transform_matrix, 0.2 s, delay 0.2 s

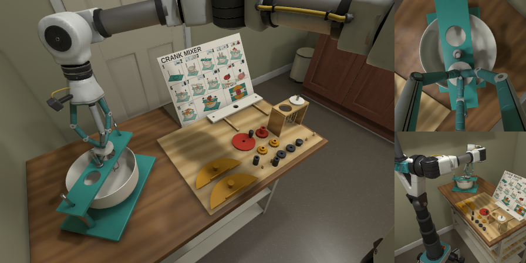R 664 -94 187, 0 16 -99, 92 -38 -6, 3, tips 0 -7 199, 6 4 199, -8 5 199. Base. Camera 216 132 616, 35 -62 -70, -89 -45 -5
matrix: 0.381 0.925 -0.002 0.664 0.913 -0.376 0.158 -0.094 0.146 -0.062 -0.987 0.187; gripper: 0.003; thumb: 0.000 -0.007 0.199; index: 0.006 0.004 0.199; middle: -0.008 0.005 0.199
base: 0.000 0.000 0.000

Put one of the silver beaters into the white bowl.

matrix: 0.381 0.925 -0.001 0.664 0.913 -0.376 0.159 -0.094 0.146 -0.061 -0.987 0.183; gripper: 0.012; thumb: -0.001 0.008 0.194; index: -0.014 -0.007 0.189; middle: 0.012 -0.007 0.190
